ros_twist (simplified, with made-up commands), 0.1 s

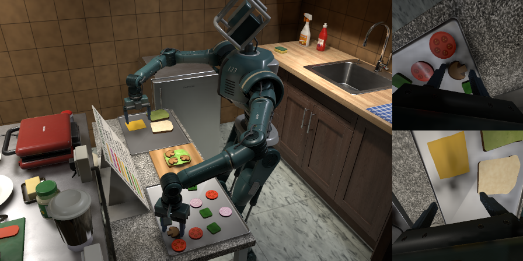R 532 -151 92, 0 0 -100, -99 -15 0, 100. L 485 535 16, 0 0 -100, 84 -55 0, 55. Base. Camera 601 1332 915, -21 -83 -52, -97 24 0

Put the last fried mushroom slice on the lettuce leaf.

right_twist: {linear: {x: 0.000, y: 0.000, z: 0.000}, angular: {x: 0.00, y: 0.00, z: 0.00}}
right_gripper: {position: 0.100}
left_twist: {linear: {x: 0.000, y: 0.000, z: 0.000}, angular: {x: 0.00, y: 0.00, z: 0.00}}
left_gripper: {position: 0.041}
cmd_vel: {linear: {x: 0.000, y: 0.000}, angular: {z: 0.00}}
